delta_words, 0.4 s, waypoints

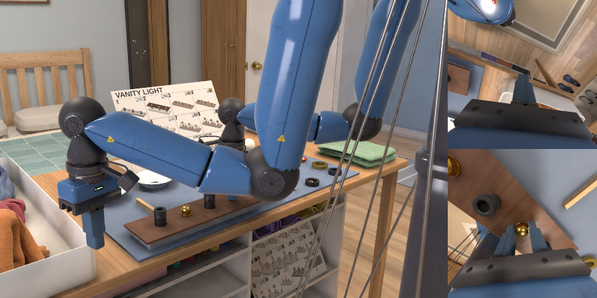R 21 466 1061, 0 100 0, -9 0 100, 31. L -230 390 674, 0 100 0, -61 0 -79, 0. Base. Camera 1319, 0 31 95, 100 0 0

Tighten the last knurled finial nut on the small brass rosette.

R away 1 ccw 53 L left 1 away 1 cw 1 B500500500
